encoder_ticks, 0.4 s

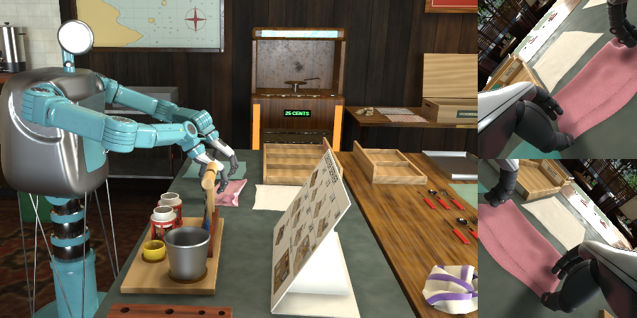R joints 84 25 -94 87 47 -69 72, 578 -97 50, -7 -2 -100, 100 -1 -7, 36, tips 15 21 124, 21 72 125, 4 72 125. L joints 71 21 -72 79 40 -72 49, 602 95 47, -7 3 -100, -99 12 7, 36, tips 15 -21 125, 21 -72 125, 4 -73 125. Torso joints 324. Base. Camera 747 -1573 601, -5 96 -28, 100 5 1
3009,2328,983,3038,2585,1260,2870,36,15,21,124,21,72,125,4,72,125,2856,2292,1230,2950,2506,1233,2610,36,15,-21,125,21,-72,125,4,-73,125,324,0,0,2048

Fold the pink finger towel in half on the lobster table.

2979,2333,975,3055,2560,1262,2897,37,16,21,124,21,73,125,4,72,125,2832,2294,1225,2947,2495,1253,2613,37,15,-21,125,21,-72,125,4,-72,125,324,0,0,2048
